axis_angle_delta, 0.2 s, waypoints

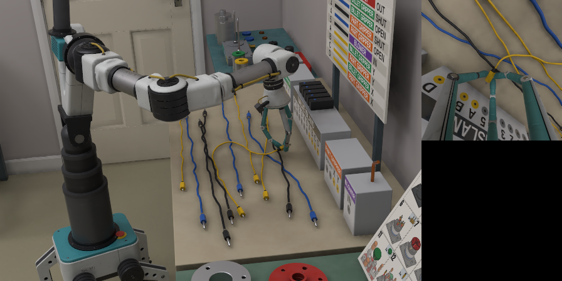R 555 -490 34, 12 -4 -99, 10 99 -3, 11, tips 0 -16 200, 6 7 198, -7 8 198. Base. Camera -250 -1905 877, 33 83 -45, 91 -40 -6

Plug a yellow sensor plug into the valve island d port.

position: 1.0 2.0 -0.1; rotation: 0.16 -0.01 -0.99 10.6; gripper: 0.0; thumb: 0.0 0.7 -0.2; index: -0.1 -0.4 -0.1; middle: 0.1 -0.4 -0.1
base: 0.0 0.0 0.0
